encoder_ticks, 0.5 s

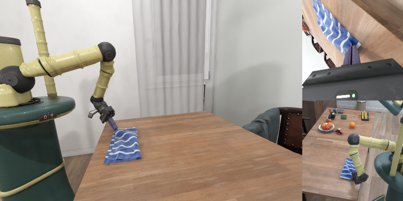R joints -58 68 34 129 77 -79 96, 230 335 30, 71 -4 -70, -70 5 -71, 2. Torso joints 678. Camera 847 -145 339, -57 80 -21, 82 57 -5
1384,2824,2438,3515,2924,1152,3140,2,678

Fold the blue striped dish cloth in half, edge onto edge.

1387,2846,2437,3514,2909,1140,3154,1,678
